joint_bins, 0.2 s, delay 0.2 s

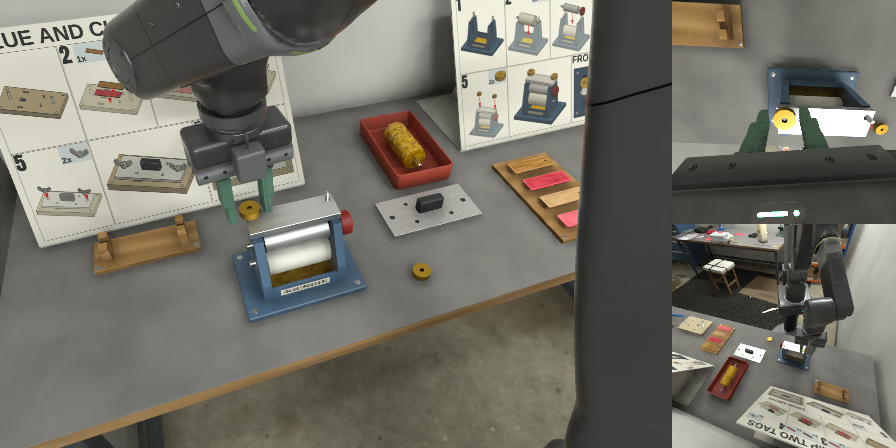R joints -5 38 82 0 60 -161, 584 -10 132, 0 0 -100, -24 -97 0, 35. Torso joints 482. Base. Camera 210 187 535, 50 -47 -72, -66 -75 2

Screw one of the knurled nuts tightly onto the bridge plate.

128 128 128 128 128 128 0 128 128 128 128
